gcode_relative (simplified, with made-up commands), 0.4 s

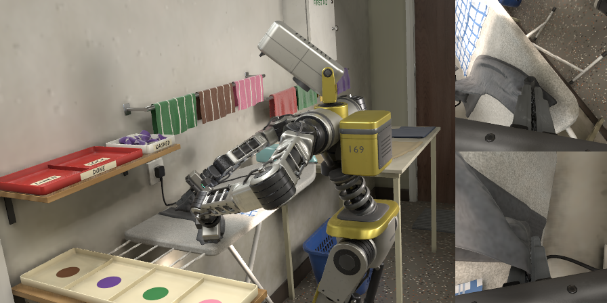R 580 126 909, 62 52 -58, 44 38 81, 3. L 306 300 903, 32 -63 -71, -33 63 -70, 3. Base. Camera -568 1483 1513, 55 -80 -24, -84 -54 -10

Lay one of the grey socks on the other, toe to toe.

T1 G91 G1 X4.8 Y5.6 Z-2.1 A0.0 B0.0 C0.0 S5.2
T2 G91 G1 X3.9 Y5.4 Z-2.9 A0.0 B0.0 C0.0 S0.0
